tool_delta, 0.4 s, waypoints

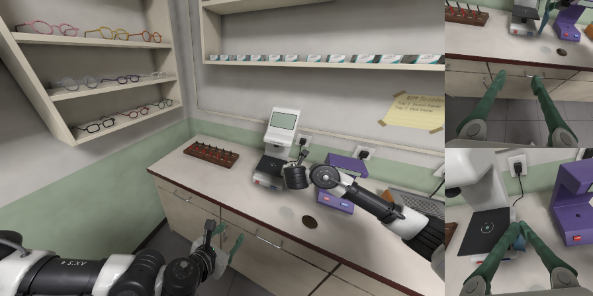R 357 489 576, 40 51 76, 88 0 -47, 2. L 29 535 283, 47 53 71, 83 0 -55, 61. Camera 646, 0 53 85, 100 0 0

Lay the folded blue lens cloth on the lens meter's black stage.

R516481547501500500502 L500500500500500500500
